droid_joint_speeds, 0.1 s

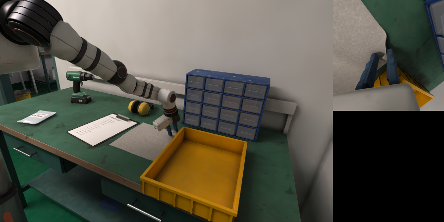R joints 47 13 17 8 -47 101, 549 -365 851, 31 -10 -95, 86 -39 32, 28. Torso joints 914. Camera -260 -701 1329, 83 40 -39, 45 -89 4

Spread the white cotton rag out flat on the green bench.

[-0.46, 0.03, 1.08, 0.04, -0.65, -0.14, 0.71, 0.000]
